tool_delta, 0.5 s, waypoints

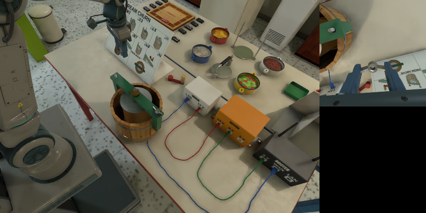R -135 512 602, 1 100 0, -55 1 84, 41. Base. Camera 786, 3 84 54, 100 -4 0

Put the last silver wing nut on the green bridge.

R532469475500500458490 B500500500
